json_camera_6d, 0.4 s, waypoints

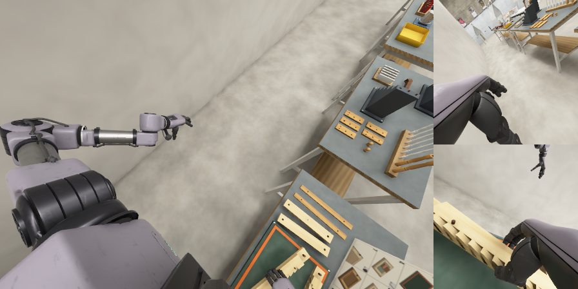R 258 634 662, 0 40 92, -52 -78 34, 39, tips 15 21 124, 23 74 125, 5 75 125, -13 75 121, -33 69 110. L -188 -74 790, 0 40 92, -67 68 -30, 96, tips 15 12 123, 26 -105 124, 5 -106 125, -16 -106 122, -40 -102 103. Base. Camera 955, 0 -40 -92
{"right": {"position": [0.258, 0.634, 0.662], "rotation": [-0.857, 0.472, -0.207, -0.516, -0.785, 0.344], "gripper": 0.039, "thumb": [0.015, 0.021, 0.124], "index": [0.023, 0.074, 0.125], "middle": [0.005, 0.075, 0.125], "ring": [-0.013, 0.075, 0.121], "little": [-0.033, 0.069, 0.110]}, "left": {"position": [-0.188, -0.074, 0.790], "rotation": [0.740, 0.616, -0.270, -0.673, 0.678, -0.297], "gripper": 0.096, "thumb": [0.015, 0.012, 0.123], "index": [0.026, -0.105, 0.124], "middle": [0.005, -0.106, 0.125], "ring": [-0.016, -0.106, 0.122], "little": [-0.040, -0.102, 0.103]}, "base": [0.000, 0.000, 0.000]}

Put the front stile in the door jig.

{"right": {"position": [0.258, 0.635, 0.661], "rotation": [-0.857, 0.472, -0.207, -0.515, -0.784, 0.345], "gripper": 0.024, "thumb": [0.019, 0.055, 0.112], "index": [0.021, 0.054, 0.120], "middle": [0.005, 0.064, 0.122], "ring": [-0.013, 0.070, 0.120], "little": [-0.032, 0.069, 0.110]}, "left": {"position": [-0.188, -0.072, 0.790], "rotation": [0.740, 0.616, -0.270, -0.673, 0.678, -0.297], "gripper": 0.096, "thumb": [0.015, 0.012, 0.123], "index": [0.026, -0.105, 0.124], "middle": [0.005, -0.106, 0.125], "ring": [-0.016, -0.106, 0.122], "little": [-0.040, -0.102, 0.103]}, "base": [0.006, 0.005, -0.002]}
